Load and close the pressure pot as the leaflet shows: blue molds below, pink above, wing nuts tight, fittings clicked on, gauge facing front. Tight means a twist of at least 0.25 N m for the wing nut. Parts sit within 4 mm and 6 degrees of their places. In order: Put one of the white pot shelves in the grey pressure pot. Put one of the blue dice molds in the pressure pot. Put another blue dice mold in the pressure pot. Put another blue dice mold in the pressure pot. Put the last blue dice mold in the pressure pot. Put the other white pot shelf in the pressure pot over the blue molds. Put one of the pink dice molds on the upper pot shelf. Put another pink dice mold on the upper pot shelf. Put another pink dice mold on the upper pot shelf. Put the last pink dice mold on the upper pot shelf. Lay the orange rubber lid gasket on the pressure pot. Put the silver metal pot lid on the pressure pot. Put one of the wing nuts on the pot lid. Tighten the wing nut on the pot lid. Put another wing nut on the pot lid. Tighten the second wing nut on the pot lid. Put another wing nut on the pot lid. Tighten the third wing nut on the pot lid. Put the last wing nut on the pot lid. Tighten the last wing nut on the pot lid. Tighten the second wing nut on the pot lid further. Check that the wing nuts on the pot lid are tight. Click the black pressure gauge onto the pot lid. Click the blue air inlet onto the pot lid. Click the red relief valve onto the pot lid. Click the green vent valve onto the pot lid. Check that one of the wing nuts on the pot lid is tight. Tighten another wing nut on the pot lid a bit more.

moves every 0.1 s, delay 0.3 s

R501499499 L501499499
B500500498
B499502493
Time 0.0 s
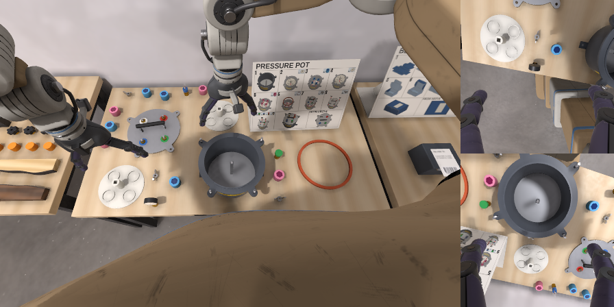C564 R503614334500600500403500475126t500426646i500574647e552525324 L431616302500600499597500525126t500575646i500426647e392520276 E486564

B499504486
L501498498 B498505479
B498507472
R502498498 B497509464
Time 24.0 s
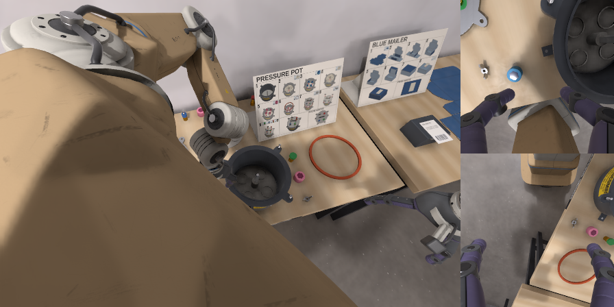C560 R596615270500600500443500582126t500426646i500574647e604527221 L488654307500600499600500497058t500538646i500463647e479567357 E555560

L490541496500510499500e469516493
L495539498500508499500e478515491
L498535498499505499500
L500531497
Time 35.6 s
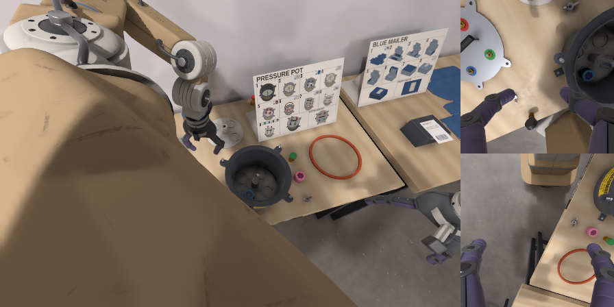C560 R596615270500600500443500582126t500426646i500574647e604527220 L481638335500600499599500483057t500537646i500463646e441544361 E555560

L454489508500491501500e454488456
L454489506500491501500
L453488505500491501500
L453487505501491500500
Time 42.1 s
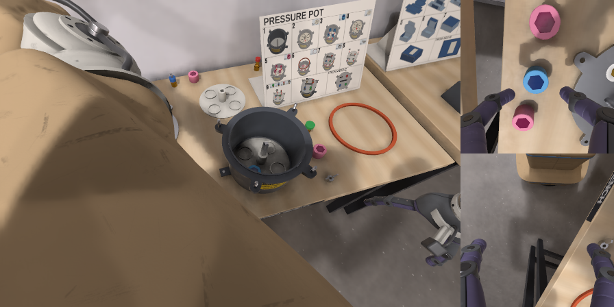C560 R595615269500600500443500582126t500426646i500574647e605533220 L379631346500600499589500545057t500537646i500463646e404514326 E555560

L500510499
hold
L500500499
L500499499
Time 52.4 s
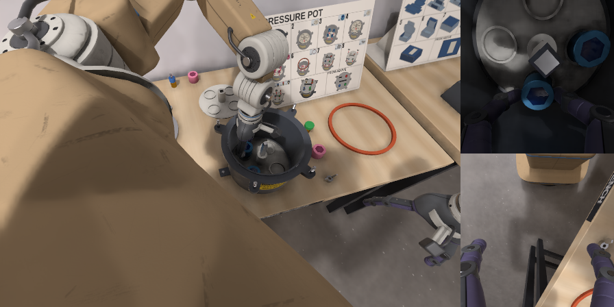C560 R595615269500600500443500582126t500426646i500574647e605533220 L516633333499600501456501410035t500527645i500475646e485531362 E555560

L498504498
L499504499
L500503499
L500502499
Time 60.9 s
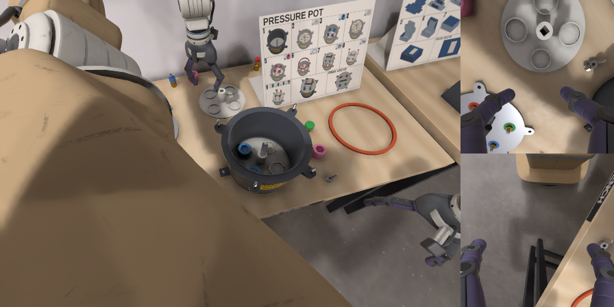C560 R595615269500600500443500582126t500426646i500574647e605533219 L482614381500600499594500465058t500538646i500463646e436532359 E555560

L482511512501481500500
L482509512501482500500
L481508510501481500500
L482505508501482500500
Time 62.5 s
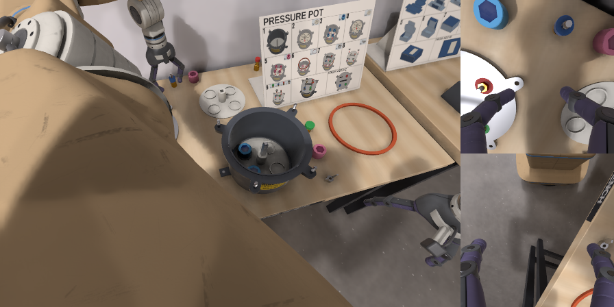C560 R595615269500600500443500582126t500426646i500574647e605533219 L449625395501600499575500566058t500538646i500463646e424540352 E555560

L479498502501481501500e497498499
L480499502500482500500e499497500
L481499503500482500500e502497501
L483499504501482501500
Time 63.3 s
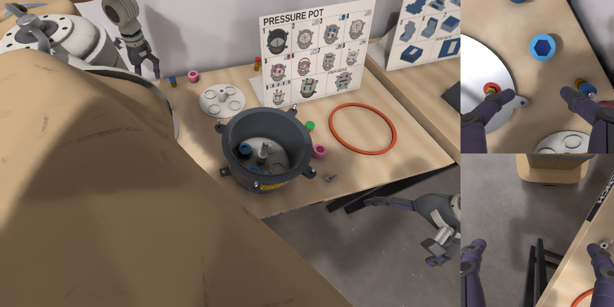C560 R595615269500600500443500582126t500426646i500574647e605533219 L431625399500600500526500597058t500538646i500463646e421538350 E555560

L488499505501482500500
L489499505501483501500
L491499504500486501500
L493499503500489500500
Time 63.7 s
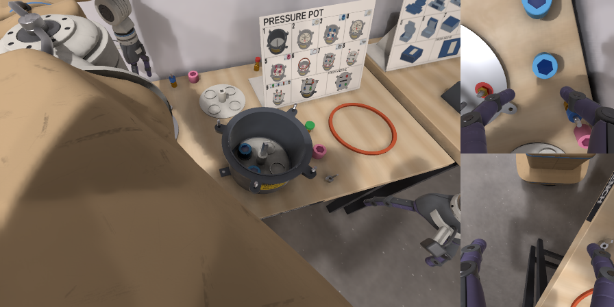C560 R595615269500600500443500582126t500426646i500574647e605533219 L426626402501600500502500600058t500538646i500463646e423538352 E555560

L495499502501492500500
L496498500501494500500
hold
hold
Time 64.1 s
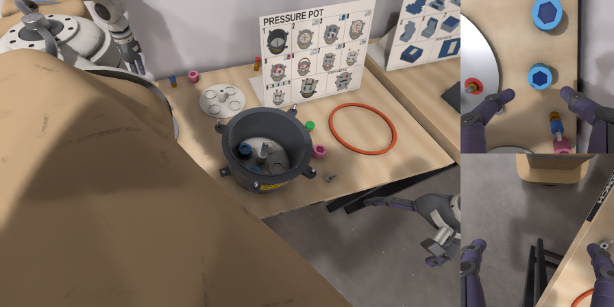C560 R595615269500600500443500582126t500426646i500574647e605533219 L422627404501600500478500598058t500538646i500463646e427538354 E555560

L500498499
hold
hold
L500498497
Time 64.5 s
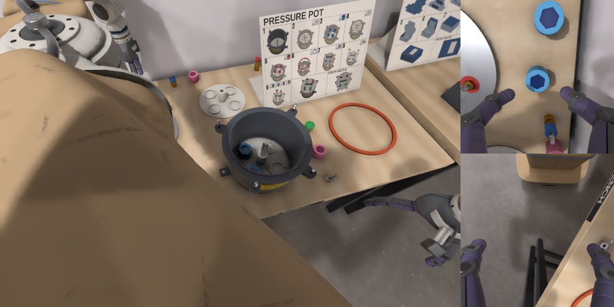C560 R595615269500600500443500582126t500426646i500574647e605533219 L421626405501600501474500597058t500538646i500463646e427539354 E555560

hold
L500500498
L501504498
L501510498
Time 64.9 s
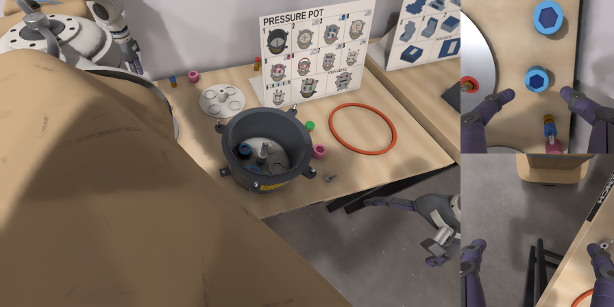C560 R595615269500600500443500582126t500426646i500574647e605533219 L421627405501600501475500597058t500538646i500463646e427539354 E555560

L501514498
L501517498
L500518498500499500500
L499515497
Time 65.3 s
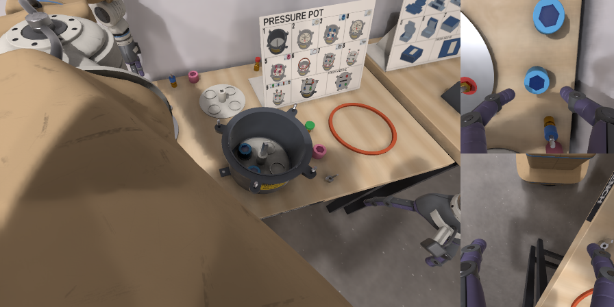C560 R595615269500600500443500582126t500426646i500574647e605533219 L421629405501600500475500597058t500538646i500463646e428539355 E555560

L500511497
L500506498
L500501498
hold
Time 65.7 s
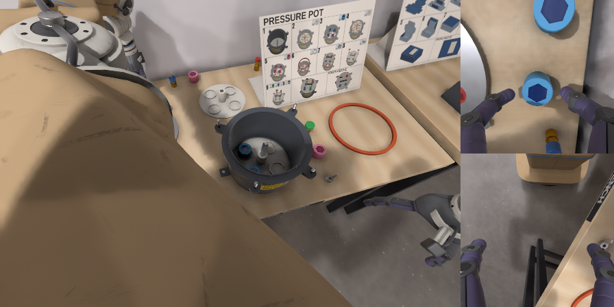C560 R595615269500600500443500582126t500426646i500574647e605533219 L421638405500600500474500596058t500538646i500463646e430542356 E555560

L500498498
hold
hold
Lt500495500i500505500
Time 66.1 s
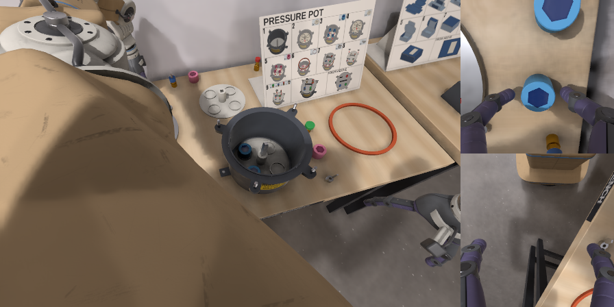C560 R595615269500600500443500582126t500426646i500574647e605533219 L421640405501600500474500597058t500538646i500463646e431542356 E555560

hold
Lt500495500i500505500
Lt500495500i500505500
Lt500495500i500505500
Lt500494500i500505500
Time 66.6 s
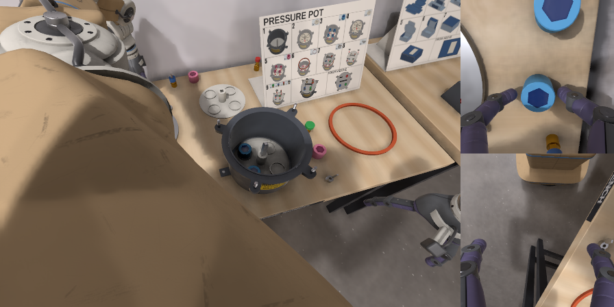C560 R595615269500600500443500582126t500426646i500574647e605533219 L421640405501600500474500597049t500533646i500467647e430542356 E555560

Lt500494500i500505500
Lt500497500i500505500
Lt500496499i500506499
Lt500488496i500517495
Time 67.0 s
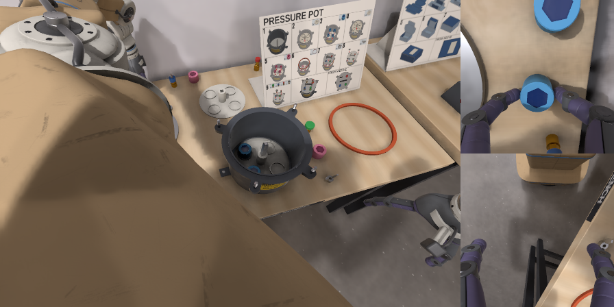C560 R595615269500600500443500582126t500426646i500574647e605533219 L421640405501600500474500597039t500527647i500472647e430542356 E555560

Lt500481493i500527490
Lt500480492i500529488
Lt500480493i500530488
hold
hold
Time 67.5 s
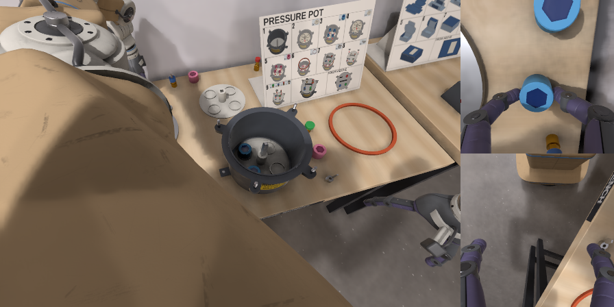C560 R595615269500600500443500582126t500426646i500574647e605533219 L421640405501600500474500597036t500526646i500473647e430542356 E555560

hold
hold
L501497498
hold
L500497498
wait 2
L500492498
L501485497
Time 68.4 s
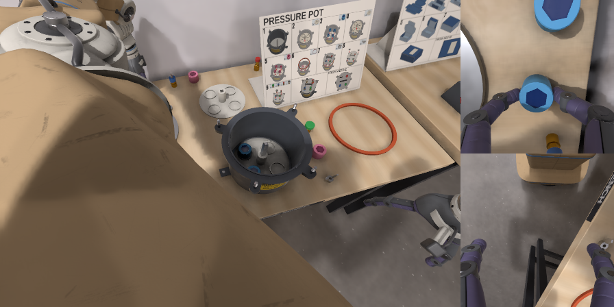C560 R595615269500600500443500582126t500426646i500574647e605533219 L421640405501600500474500597035t500525646i500473646e430542356 E555560

L501478496
L504472494
L514474492500502500500
L525479490499504500500
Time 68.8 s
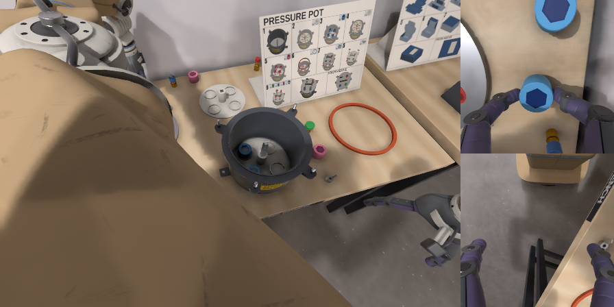C560 R595615269500600500443500582126t500426646i500574647e605533219 L422634404500600501474500596035t500525646i500473646e428540355 E555560

L536486489499506500500
L544493487500507500500
L546497486500507500500
L548496486500507500500
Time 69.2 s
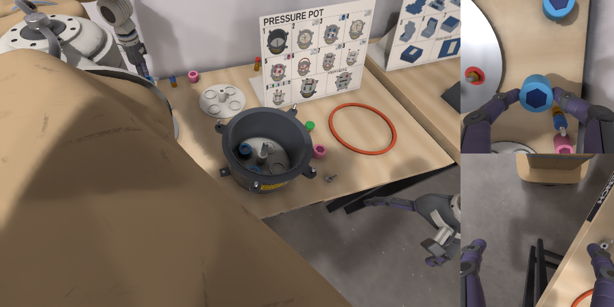C560 R595615269500600500443500582126t500426646i500574647e605533219 L429626402500600500478500597035t500525646i500473646e424538352 E555560

L546495486499507499500
L547495486499507499500
L547492484500507499500
L544489480500507500500
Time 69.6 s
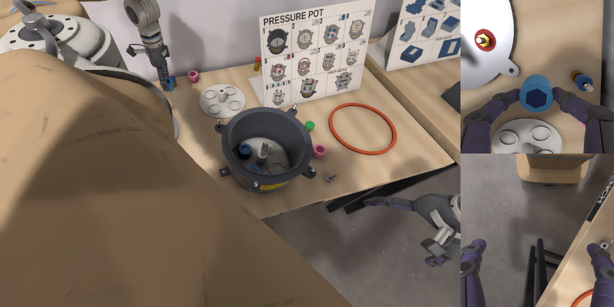C560 R595615269500600500443500582126t500426646i500574647e605533219 L451625396500600501489499599035t500525646i500473646e425537353 E555560

L540484476499507500500
L536481474499507499500
L532481476499506499500
L528482478499506500500
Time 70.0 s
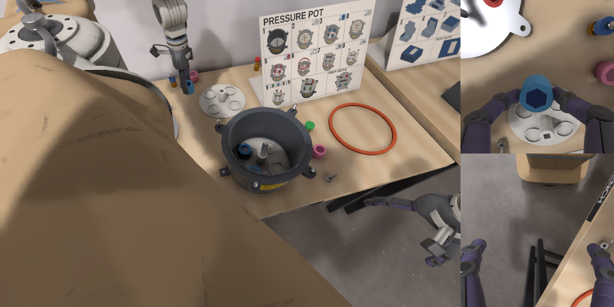C560 R595615269500600500443500582126t500426646i500574647e605533219 L469622389500600501499499600035t500525646i500473646e430537356 E555560

L528481478500506500500
L530480476500506500500e521479507
L534479473499506500500e526477508
L534478472499506500500e528478506
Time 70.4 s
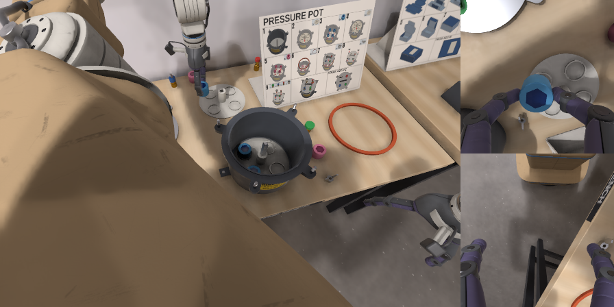C560 R595615269500600500443500582126t500426646i500574647e605533219 L482615380500600501508499600035t500525646i500473646e435534359 E555560

L534477471499507500500e530479505
L534477471499507499500e532476502
L534481470499507499500e534476501
L534485467499507500500e537480500
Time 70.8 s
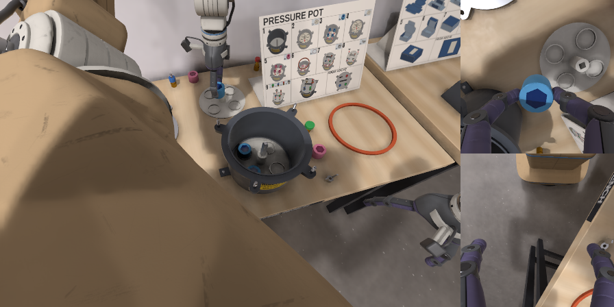C560 R595615269500600500443500582126t500426646i500574647e605533219 L498604367500600501519499598035t500525646i500473646e448523362 E555560

L534489464499507500500e538484498
L532493462499507499500e538487496
L531495460499507499500
L529497459499507499500
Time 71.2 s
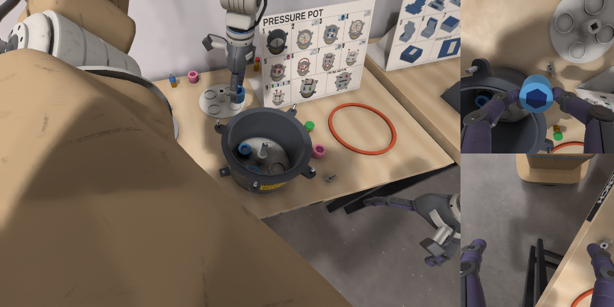C560 R595615269500600500443500582126t500426646i500574647e605533219 L511599356500600501527499596035t500525646i500473646e459516362 E555560

L527500460499507500500
L529499460499508500500
L529497461499507499500
L529498461499507499500e540494481
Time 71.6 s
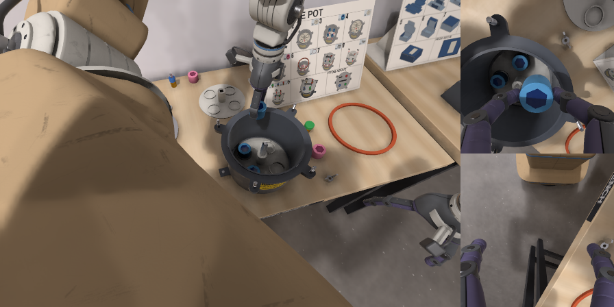C560 R595615269500600500443500582126t500426646i500574647e605533219 L525598338500600501539499592035t500525646i500473646e481510358 E555560

L526503465499506499500
L518515475500504500500
L510525485
L503528494500501499500
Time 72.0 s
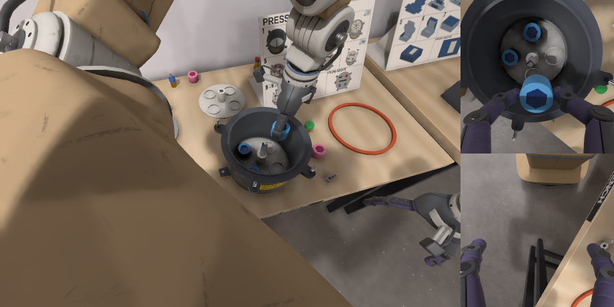C560 R594615269500600500443500582126t500426646i500574647e604533220 L536598324500600500547500588035t500525646i500473646e494508353 E555560

L500527499
L499527499
L499528499
L500528499
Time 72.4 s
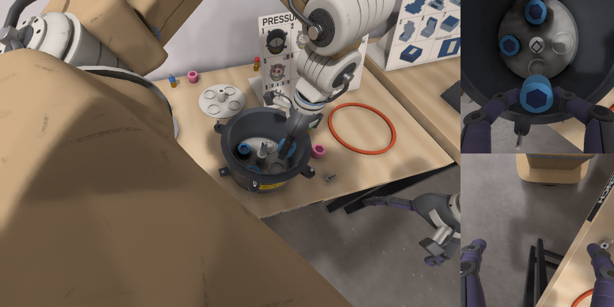C560 R594615269500600500443500582126t500426646i500574647e604533220 L540609318500600500550500587035t500525646i500474646e504513349 E555560

L499528499
L499528499
L499524500
L499518499
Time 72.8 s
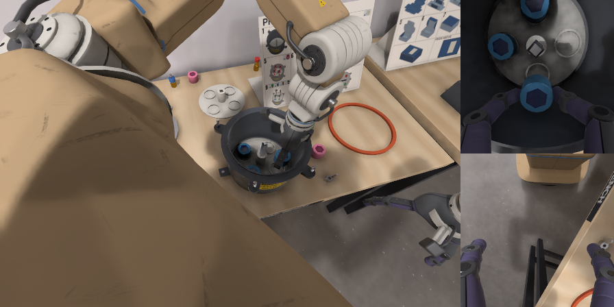C560 R594615269500600500443500582126t500426646i500574647e604533220 L540624318500600500550500587035t500525646i500474646e508525350 E555560

L500511498
hold
L499500499500500500500
hold
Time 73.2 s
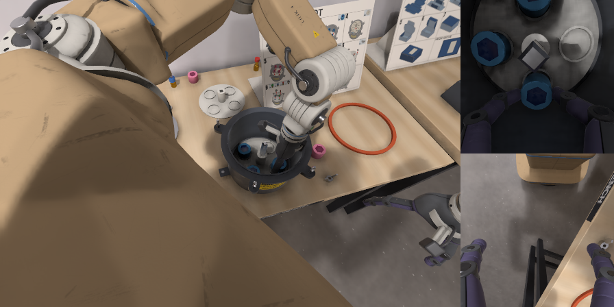C560 R594615269500600500443500582126t500426646i500574647e604533220 L540633318500600500550500587035t500525646i500474646e510532349 E555560

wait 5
L500499500
L501500500
L501502500
L501502499
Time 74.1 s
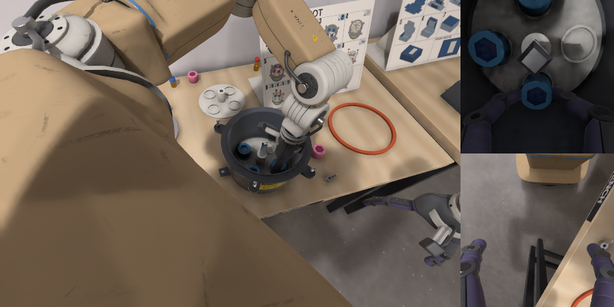C560 R594615269500600500443500582126t500426646i500574647e604533220 L540633318500600500550500587035t500525646i500474646e510532350 E555560

L500502499
L500502499
hold
hold
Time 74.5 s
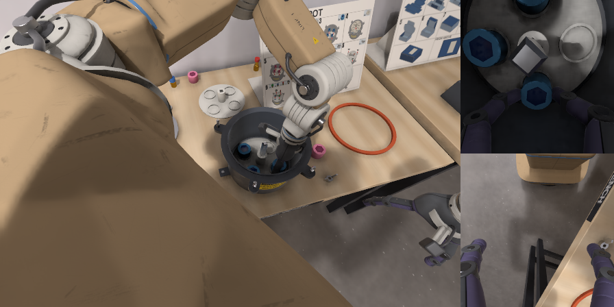C560 R594615269500600500443500582126t500426646i500574647e604533220 L541634319500600500550500587035t500525646i500474646e510533349 E555560

hold
Lt500490497i500516495
L499499499t500501500i500501500
Lt500502500i500498500
Lt500504500i500496500
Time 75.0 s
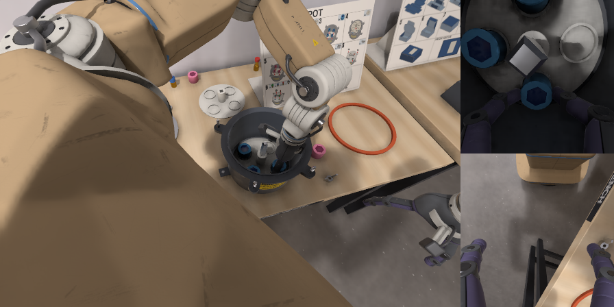C560 R594615269500600500443500582126t500426646i500574647e604533220 L541635319500600500550500587035t500525646i500474646e510534349 E555560

Lt500505500i500495500
Lt500505500i500495500
Li500498500
hold
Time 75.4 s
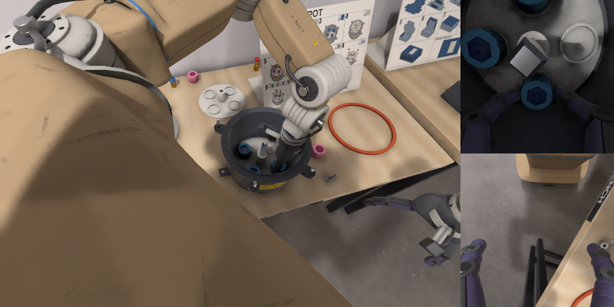C560 R594615269500600500443500582126t500426646i500574647e604533220 L541635319500600500550500587042t500529646i500470646e510534349 E555560

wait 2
L499493499
L499486499
L499479498
L499472498
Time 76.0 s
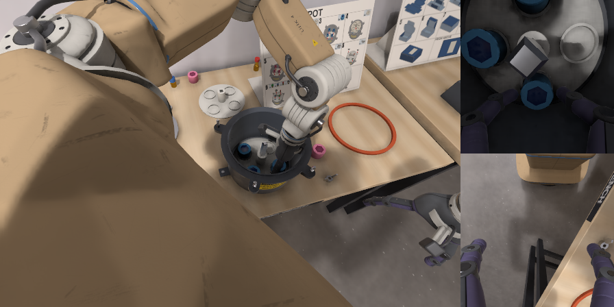C560 R594615269500600500443500582126t500426646i500574647e604533220 L541635319500600500550500587049t500533646i500467646e510533349 E555560

L499465498
L498461499
L499458499
L500458499
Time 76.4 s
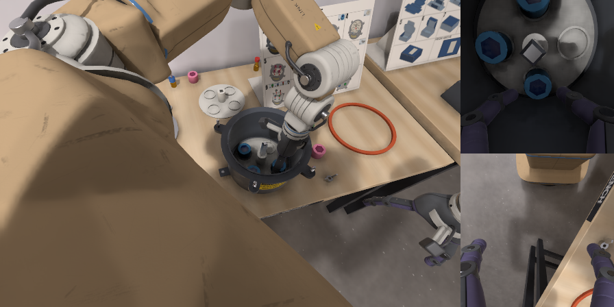C560 R594615269500600500443500582126t500426646i500574647e604533220 L541625319501600500550500587049t500533646i500467646e508525350 E555560

L500463499
L499469498e494478496
L499477498
L499483499
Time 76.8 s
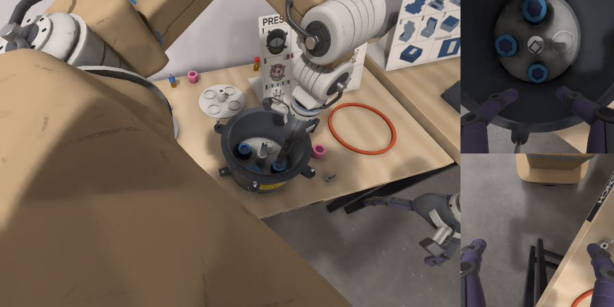C560 R594615269500600500443500582126t500426646i500574647e604533220 L541608319501600500550500587049t500533646i500467646e504514350 E555560

L499490500
hold
L500499499
hold
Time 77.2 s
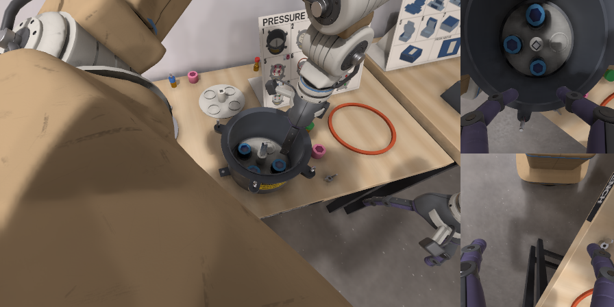C560 R594615269500600500443500582126t500426646i500574647e604533220 L540599319501600500550500587049t500533646i500467646e501509349 E555560

hold
hold
L496499503500498500500t500505500i500496500
L492499509500497500500
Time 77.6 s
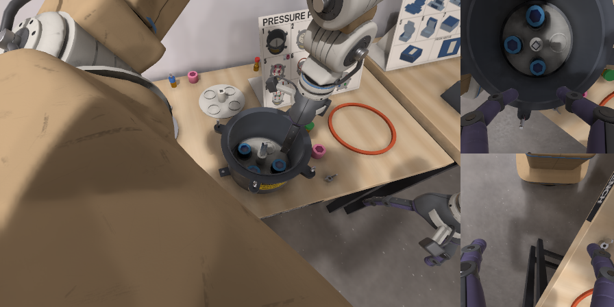C560 R594615269500600500443500582126t500426646i500574647e604533220 L540599319500600500550500587049t500533646i500467646e502509349 E555560

L487499515500495500500i500496500e483497508
L482498520500492500500t500501500e478493508
L476498526500489500500e470497513
L473498530500488500500e465503515
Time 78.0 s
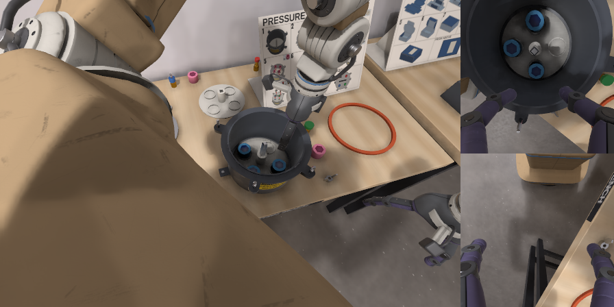C560 R594615269500600500443500582126t500426646i500574647e604533220 L537599323500600500546500589057t500537646i500464646e497508351 E555560

L470499533501487500500e461506515
L469499533501487500500e460508513
L467499534500486500500e458509512
L467499533500486500500
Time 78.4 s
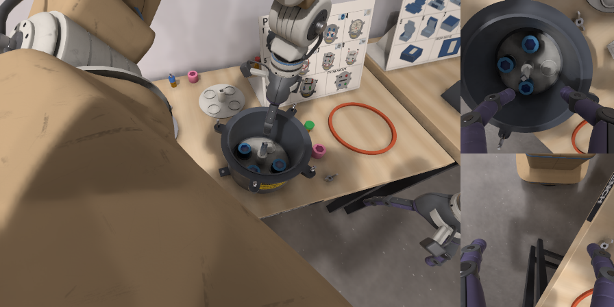C560 R594614269500600500443500582126t500426646i500574647e604533219 L527598335501600500530500595058t500538646i500463646e482508358 E555560

L467500534501486500500
L467502533501486501500
L467505531501485501500
L466508529501484501500
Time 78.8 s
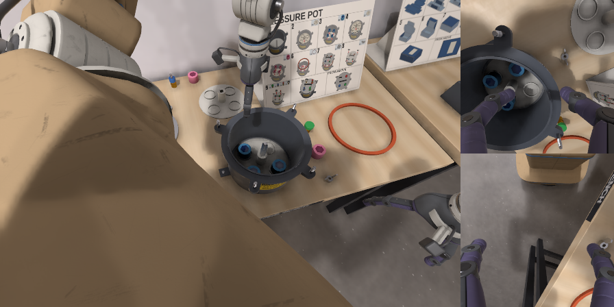C560 R595615269500600500443500582126t500426646i500574647e605533219 L514600349502600499512501599058t500538646i500463646e467512361 E555560

L466511528501483500500
L467514526501482500500
L467518525501482501500
L466519524501482501500
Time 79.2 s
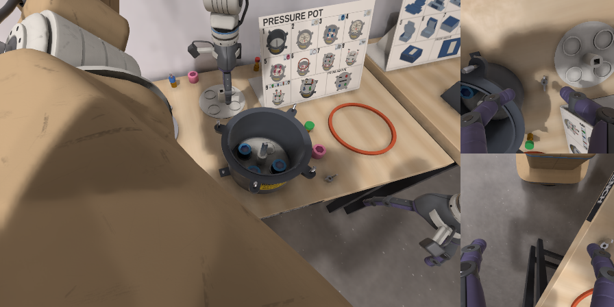C560 R595615269500600500443500582126t500426646i500574647e605534219 L500603363501600499489501599058t500538646i500463646e450520362 E555560

L466519523501482501500
L465520523501482500500
L466520523501482500500
L468517522502482501500
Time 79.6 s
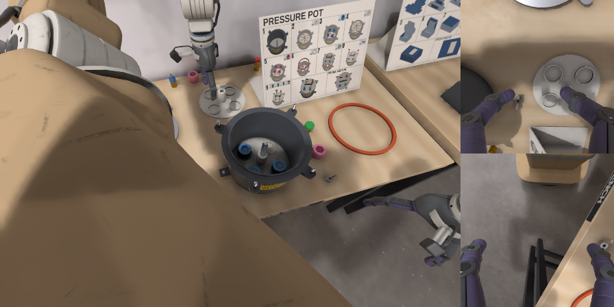C560 R595615269500600500443500582126t500426646i500574647e605533219 L484612375501600499459501591058t500538646i500463646e435531359 E555560

L467515520502482501500
L465512517502482501500
L463509513503482501500
L462506509503482500500
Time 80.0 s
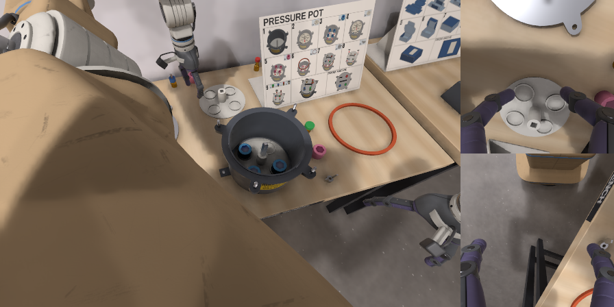C560 R595615269500600500443500582126t500426646i500574647e605534219 L471620384501600500439501579058t500538646i500463646e430536356 E555560

L462504506504482500500
Re499500502 L463502504504482501500e483494488
L461500503503482501500e484486488
L459499504503482501500e485488488
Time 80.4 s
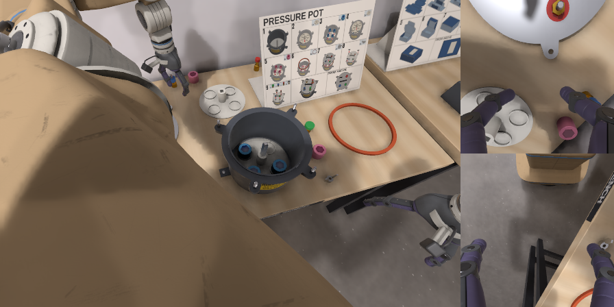C560 R595615269500600500443500582126t500426646i500574647e605534219 L453625390501600503418499557058t500538646i500463646e420543349 E555560

L460499504504482500500e486492488
L461499504503482500500e489493489
L461500505503483499500e492494492
L460501506503482499500e494499494
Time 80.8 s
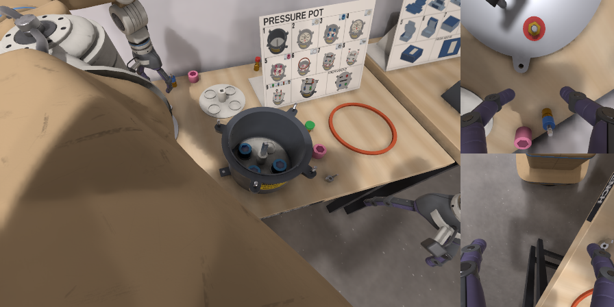C560 R595615269500600500443500582126t500426646i500574647e605533219 L438625392499600507407496536058t500538646i500463646e415538345 E555560

L462501509502482499500e499500499
L461503510501483499500
L461502512501484499500
L463499513501484499500
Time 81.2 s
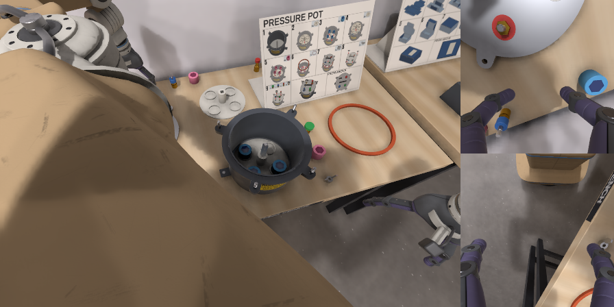C560 R595616269500600500443500582126t500426646i500574647e605534219 L421627396498599510400498510058t500538646i500463646e411538340 E555560

L468500510501486500500
L474500508501488500500
L481500505501492500500
L487499504501495500500
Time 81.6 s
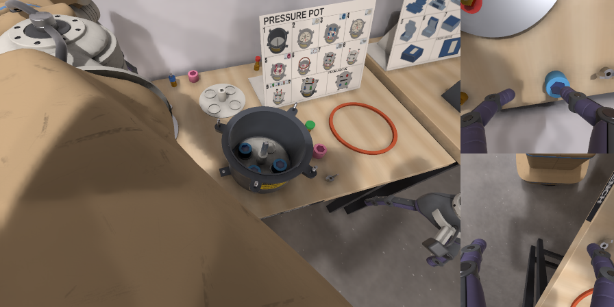C560 R595614269500600500443500582126t500426646i500574647e605533219 L403627402498599510401500483058t500538646i500463646e415537345 E555560

hold
L499498499
L500498498500499500500
hold
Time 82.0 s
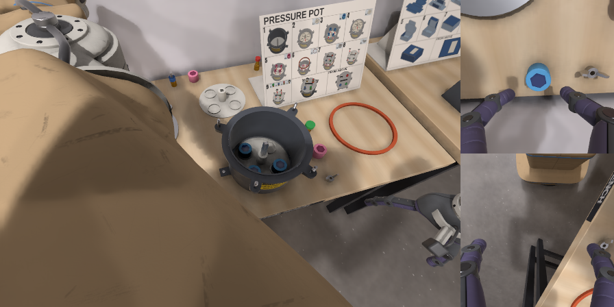C560 R595614269500600500443500582126t500426646i500574647e605533219 L397627404498599510403500475058t500538646i500463646e419538348 E555560

hold
hold
hold
L501498497
